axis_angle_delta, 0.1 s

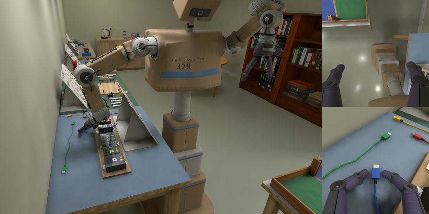R -129 -594 14, -56 -46 -69, -64 77 0, 26, tips 0 -22 146, 0 21 147. L 380 152 450, 0 0 -100, 0 -100 0, 126, tips 0 75 146, 0 -74 147. Base. Camera 1049 -574 705, -84 34 -43, 36 93 4

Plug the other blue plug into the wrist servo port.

right position: 0.0 0.1 -0.2; rotation: 0.85 -0.53 -0.05 0.1; gripper: 2.5; thumb: 0.0 0.2 0.0; index: 0.0 -0.2 0.0
left position: 0.0 0.0 0.0; rotation: -0.66 -0.74 0.09 0.1
base: 0.0 0.0 0.0
